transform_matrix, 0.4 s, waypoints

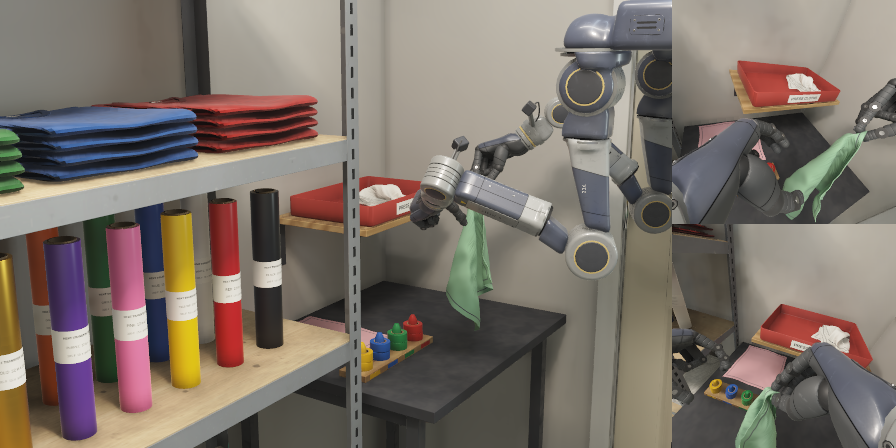R 408 -8 1151, 12 47 -87, 99 0 14, 0, tips 15 36 125, 24 50 126, 4 49 127, -10 43 56, -22 42 51. L 410 131 1099, -10 -76 -64, -99 13 0, 60, tips 15 -9 124, 24 -84 126, 6 -84 125, -10 -40 66, -21 -39 59. Base. Camera -461 1659 1490, 59 -77 -22, -80 -61 -2
right matrix: -0.067 0.991 0.118 0.408 0.883 0.003 0.470 -0.008 0.465 0.136 -0.875 1.151; gripper: 0.000; thumb: 0.015 0.036 0.125; index: 0.024 0.050 0.126; middle: 0.004 0.049 0.127; ring: -0.010 0.043 0.056; little: -0.022 0.042 0.051
left matrix: -0.083 -0.991 -0.100 0.410 -0.635 0.130 -0.761 0.131 0.768 0.001 -0.640 1.099; gripper: 0.060; thumb: 0.015 -0.009 0.124; index: 0.024 -0.084 0.126; middle: 0.006 -0.084 0.125; ring: -0.010 -0.040 0.066; little: -0.021 -0.039 0.059
base: 0.000 0.000 0.000

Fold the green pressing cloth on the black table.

right matrix: -0.067 0.991 0.119 0.408 0.883 0.003 0.470 -0.008 0.465 0.136 -0.875 1.151; thumb: 0.017 0.058 0.117; index: 0.021 0.040 0.122; middle: 0.005 0.038 0.121; ring: -0.010 0.044 0.056; little: -0.021 0.042 0.051
left index: 0.024 -0.085 0.125; ring: -0.010 -0.040 0.065
